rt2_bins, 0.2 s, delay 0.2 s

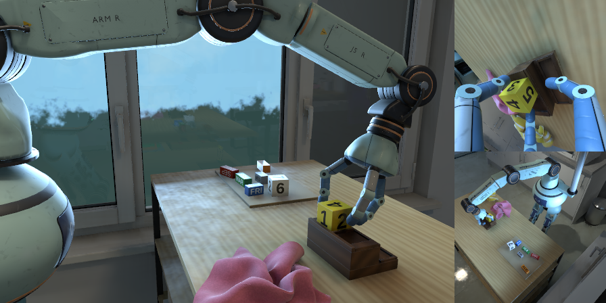R 544 -161 75, -45 0 -90, 46 -86 -23, 69, tips 0 -46 146, 32 18 146, -39 23 146. Base. Camera 98 -677 352, 37 90 -24, 93 -38 0

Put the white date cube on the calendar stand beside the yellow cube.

0 128 128 130 128 128 128 133 128 128 128 128 128 128 128 128 128 128 128 128
